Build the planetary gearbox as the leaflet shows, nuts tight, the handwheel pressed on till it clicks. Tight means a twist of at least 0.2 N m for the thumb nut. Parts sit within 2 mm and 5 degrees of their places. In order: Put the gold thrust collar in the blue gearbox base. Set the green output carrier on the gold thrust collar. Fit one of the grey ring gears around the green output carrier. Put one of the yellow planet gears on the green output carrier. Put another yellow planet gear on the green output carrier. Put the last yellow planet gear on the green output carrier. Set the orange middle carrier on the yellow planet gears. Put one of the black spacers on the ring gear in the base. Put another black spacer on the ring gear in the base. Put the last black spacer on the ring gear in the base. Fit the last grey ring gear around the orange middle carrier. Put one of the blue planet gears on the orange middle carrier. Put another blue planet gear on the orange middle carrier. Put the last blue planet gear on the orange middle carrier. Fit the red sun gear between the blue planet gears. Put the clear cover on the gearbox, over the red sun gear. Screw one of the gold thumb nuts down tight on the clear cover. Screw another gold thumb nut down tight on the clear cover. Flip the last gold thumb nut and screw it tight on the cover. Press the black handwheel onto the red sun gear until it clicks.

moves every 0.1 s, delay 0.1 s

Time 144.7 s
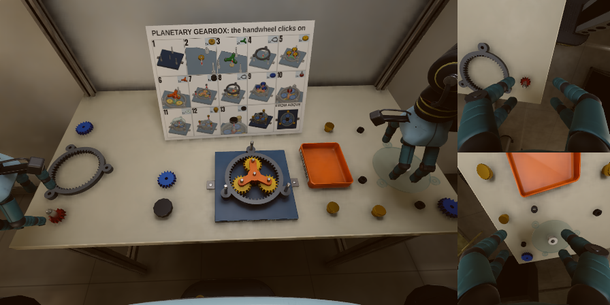C556 R596598317518598495524500597077t519454631i519547631m481547631r481452632e627543254 L409596290500600500518500402057t518536631i519463631m481464631r481536631e375550222 E499556

R499529499t500512500i500489500m500488500r500510500
R500522498t500512500i500489500m500488500r500511500
R500512498t500512500i500488500m500488500r500511500
Rt500507500i500488500m500488500r500512500
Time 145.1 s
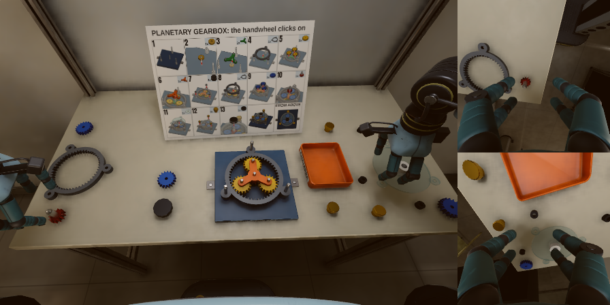C556 R595607317518598495524501597052t519468631i519535631m481535631r481463632e626544255 L409596290500600500518500402057t518536631i519463631m481464631r481536631e375550222 E499556

Rt500505500i500495500m500495500r500512500
R500500499t500504500i500494500m500494500r500506500
Rt500502499i500497499m500497499r500503499
Rt500506499i500490498m500491498r500507498
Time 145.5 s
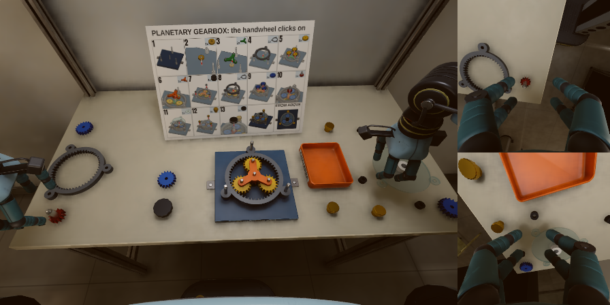C556 R596608317518598495524500597035t519476631i519526631m481526631r481475632e626545255 L409596290500600500518500402057t518536631i519463631m481464631r481536631e375550222 E499556

Rt500501500i500498500m500498500r500502500
Rr500501500
R499500499
hold
Rm500501500
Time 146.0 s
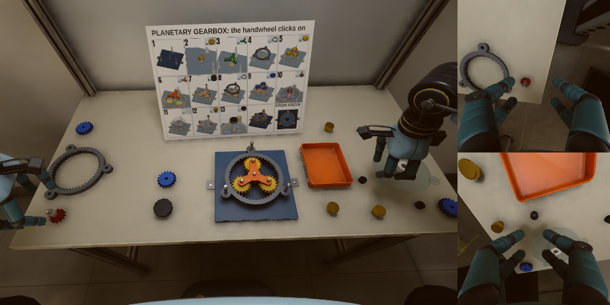C556 R595608317518598495524500597028t519478631i519522631m481521631r481478631e626545255 L409596290500600500518500402057t518536631i519463631m481464631r481536631e375550222 E499556

hold
R500499499
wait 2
R500505500
R500512500
R500524500500500499500
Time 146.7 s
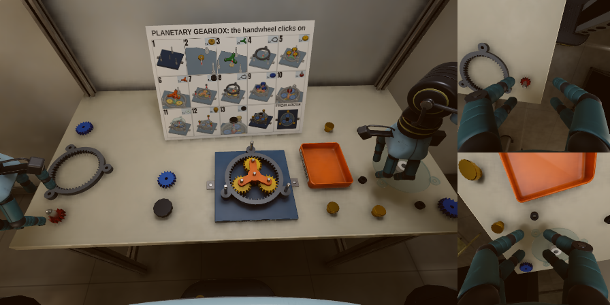C556 R595609317518598495524500597028t519478631i519523631m481522631r481477631e626545255 L409596290500600500518500402057t518536631i519463631m481464631r481536631e375550222 E499556

R500533500
R500537500
R500535500
R500527499
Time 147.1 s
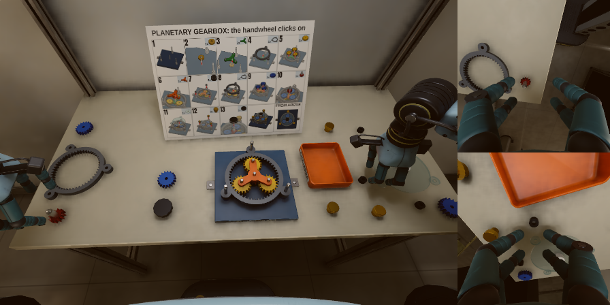C556 R595618317519598495524500597028t519478631i519523631m481522631r481477631e626546258 L409596290500600500518500402057t518536631i519463631m481464631r481536631e375550222 E499556

R500518499
R500510499
R500505499
hold
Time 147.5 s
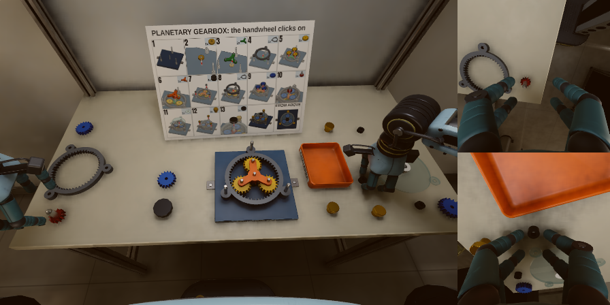C556 R595625317519598495524500597028t519478631i519523631m481522631r481477631e625547259 L409596290500600500518500402057t518536631i519463631m481464631r481536631e375550222 E499556

hold
Rt500499500
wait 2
Rt500504500i500495500m500495500r500505500
hold
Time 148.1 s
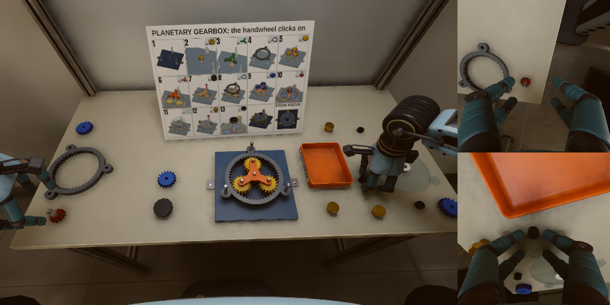C556 R595626317519598495524500597028t518478631i519522631m481522631r481477631e625548259 L409596290500600500518500402057t518536631i519463631m481464631r481536631e375550222 E499556

Rm500495500r500505500
Rt500505500i500495500m500495500r500505500
Ri500495500m500495500r500505500
Rt500504500i500495500m500495500r500505500
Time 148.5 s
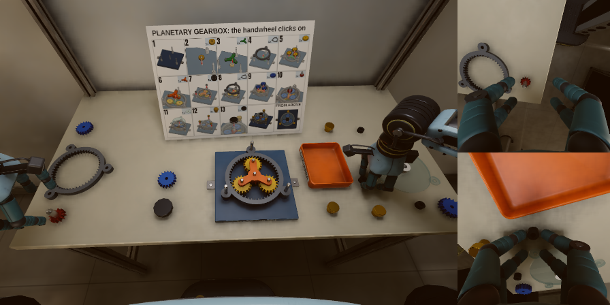C556 R595625317519598496524500597018t518483631i519518631m481516631r481484631e625548259 L409596290500600500518500402057t518536631i519463631m481464631r481536631e375550222 E499556

Rt500504500i500495500m500495500r500505500
Rt500505500i500498500m500496500r500505500
Rt500502499i500495498m500496498r500504498
Rt500505497i500490496m500493496r500507496
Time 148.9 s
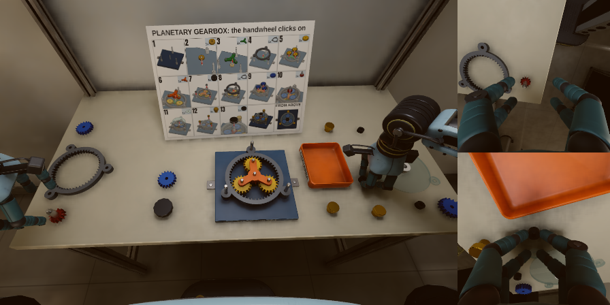C556 R595625317519598496524500597015t518485631i519517632m481511631r481489631e625548259 L409596290500600500518500402057t518536631i519463631m481464631r481536631e375550222 E499556

Rt500506497i500487495m500491496r500509496
Rr500507497
R501501498
Rm500495498
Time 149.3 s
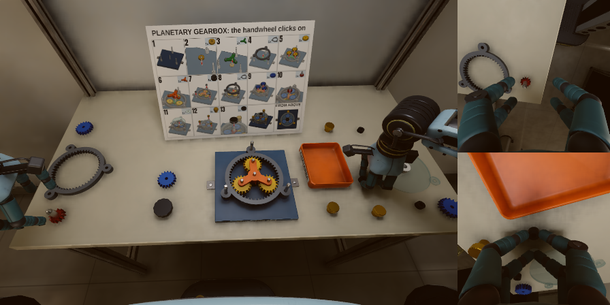C556 R595626317519598496524500597013t518486630i519515630m481506629r481494629e625548259 L409596290500600500518500402057t518536631i519463631m481464631r481536631e375550222 E499556

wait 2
R501499499
R501496498
R501491499
R498483499500499500500t500504499i500493498m500499500r500501500
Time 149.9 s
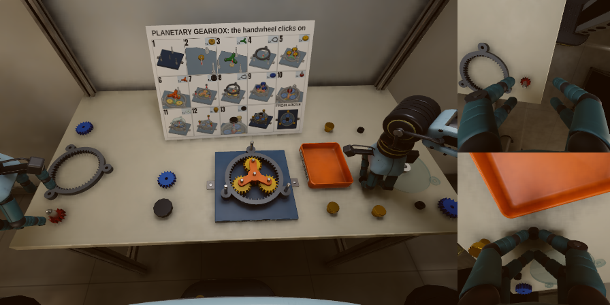C556 R595625317519598495524500597013t518485630i519515630m481506629r481494629e625547259 L409596290500600500518500402057t518536631i519463631m481464631r481536631e375550222 E499556

R489471497500495500500t500503500i500496499m500501501r500498501
R478461495500489500500
R462458492500482500500i500495499r500499500
R449460491500476500500t500504498i500493498m500499499r500502499e493488517
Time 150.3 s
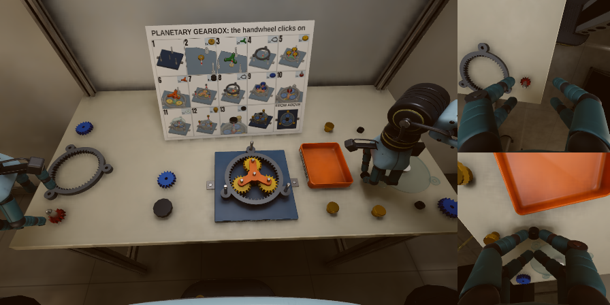C556 R591616316519598497517500599014t518485631i519515631m481507630r481492629e626546258 L409596290500600500518500402057t518536631i519463631m481464631r481536631e375550222 E499556

R439465489500472500500t500505498i500492498m500497499r500503499e489487527
R434470488499470500500t500506498i500491497m500496498r500504499e486485534
R431476487499470500500t500506498i500490496m500495498r500505498e478485542
R430480487499470500500t500507497i500489495m500495497r500505497
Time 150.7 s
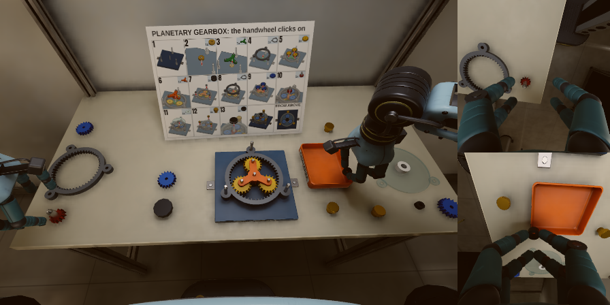C556 R572605314519598503487499599013t518485631i519515631m481507629r481493629e623543265 L409597290500600500518500402057t518536631i519463631m481464631r481536631e375550222 E499556

R430484487500470500500
R432488487500472500500i500489496
R440495488500478501500r500505498
R451502490499486501500
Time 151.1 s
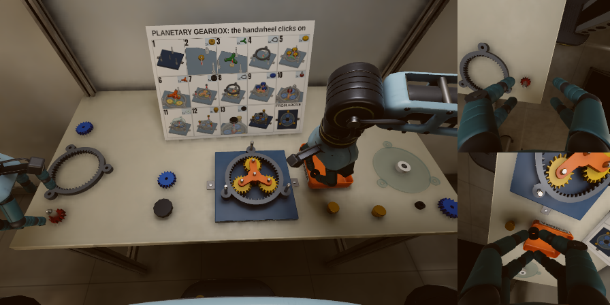C556 R550600310518598509456500590013t518486630i519515630m481506628r481493628e614538280 L409596290500600500518500402057t518536631i519463631m481464631r481536631e375550222 E499556

R468508493
R483511496
R494510498500499501500
Rt500504499i500492498m500499500r500501500
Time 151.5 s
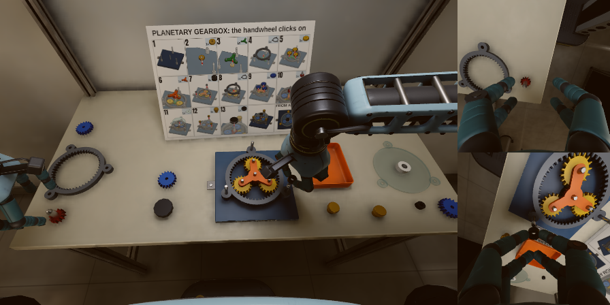C556 R540602308517598510448501586013t518486630i519515631m481506628r481494628e605538289 L409596290500600500518500402057t518536631i519463631m481464631r481536631e375550222 E499556

R501503499t500502500i500495499m500502501r500498501
hold
Rm500501500
hold
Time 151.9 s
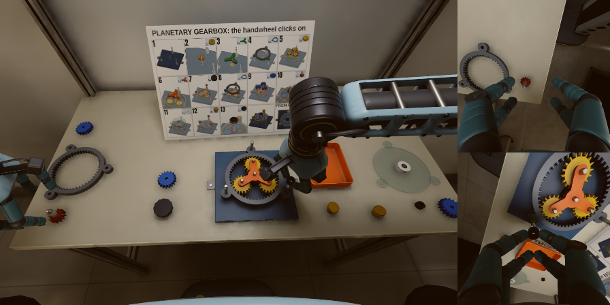C556 R540603309517598510448500585014t518485631i519515631m481508629r481492629e605539289 L409596290500600500518500402057t518536631i519463631m481464631r481536631e375550222 E499556

hold
R500500498
R500502497
R500504497500500501500
R500506498
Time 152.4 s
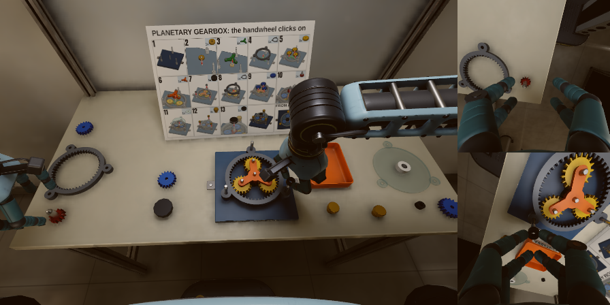C556 R539604308517598510448500585014t518485631i519515631m481508629r481492629e605539289 L409596290500600500518500402057t518536631i519463631m481464631r481536631e375550222 E499556

R501506499
R501507499
R501507499
R501507499
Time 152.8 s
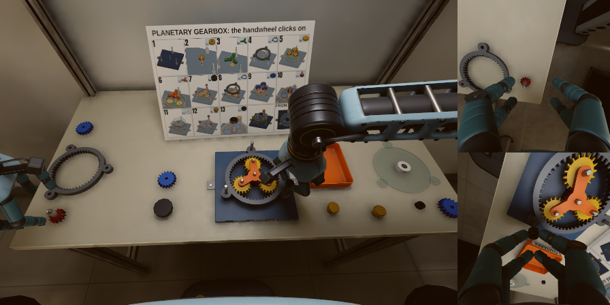C556 R539606308516598510448500585014t518485631i519515631m481508629r481492629e605540289 L409596290500600500518500402057t518536631i519463631m481464631r481536631e375550222 E499556

R501507499
R501507499
R500508499e497500502
R500508499
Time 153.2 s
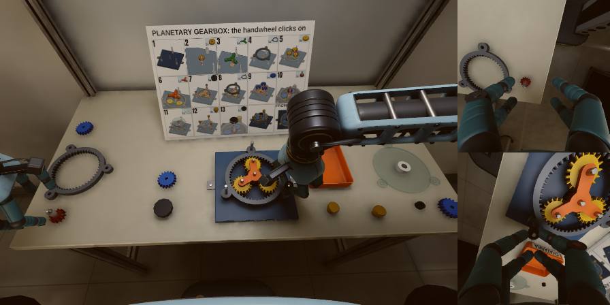C556 R539608308516598510448500585014t518485631i519515631m481508629r481492629e605541289 L409596290500600500518500402057t518536631i519463631m481464631r481536631e375550222 E499556

R500507499
R501507498
R501507499
R501507499
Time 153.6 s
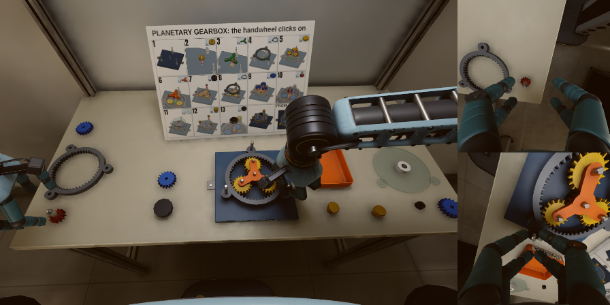C556 R539611308516598510448500585014t518485631i519515631m481508629r481492629e604541290 L409596290500600500518500402057t518536631i519463631m481464631r481536631e375550222 E499556

R501507499
R501507499
R501508499
R501506499
